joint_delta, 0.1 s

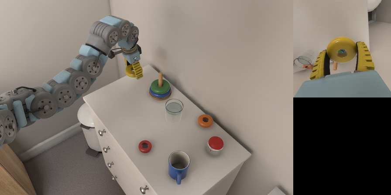R joints 7 21 29 13 24 -39 -156, 570 -476 151, 3 -10 -99, 95 31 0, 76. Torso joints 229. Base. Camera -307 -343 948, 65 -14 -74, -23 -97 -2

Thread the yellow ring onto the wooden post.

R514518491486440506451497 T499 B500500500
